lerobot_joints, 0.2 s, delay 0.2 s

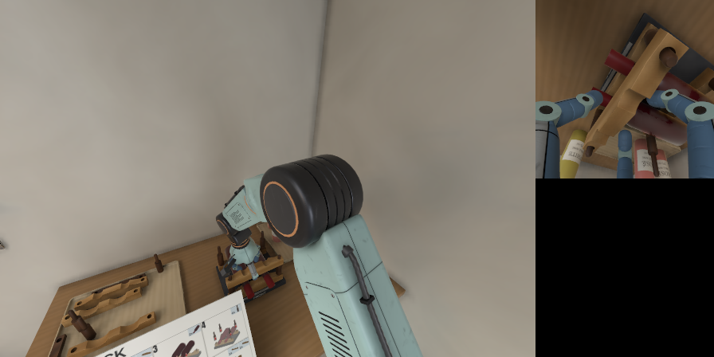R joints -6 27 103 -17 44 17, 508 8 149, 7 -19 -98, 100 3 7, 58, tips 0 -37 146, 32 19 146, -32 19 146. Torso joints 320. Base. Camera 50 168 743, 80 -41 -44, -45 -89 0
{"j1.pos": -6.4, "j2.pos": 27.2, "j3.pos": 103.2, "j4.pos": -17.1, "j5.pos": 44.2, "j6.pos": 17.3, "grip.pos": 41, "thumb_x.pos": 0.0, "thumb_y.pos": -37.2, "thumb_z.pos": 146.3, "index_x.pos": 32.1, "index_y.pos": 19.0, "index_z.pos": 146.5, "middle_x.pos": -31.9, "middle_y.pos": 18.9, "middle_z.pos": 146.5, "t1.pos": 320.5, "forward.pos": 0.0, "left.pos": 0.0, "turn_left.pos": 0.0}

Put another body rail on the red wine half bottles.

{"j1.pos": -10.5, "j2.pos": 25.1, "j3.pos": 98.0, "j4.pos": -13.8, "j5.pos": 52.0, "j6.pos": 17.6, "grip.pos": 41, "thumb_x.pos": 0.0, "thumb_y.pos": -38.0, "thumb_z.pos": 146.4, "index_x.pos": 32.5, "index_y.pos": 19.2, "index_z.pos": 146.6, "middle_x.pos": -32.0, "middle_y.pos": 19.2, "middle_z.pos": 146.6, "t1.pos": 320.5, "forward.pos": 0.0, "left.pos": 0.0, "turn_left.pos": 0.0}
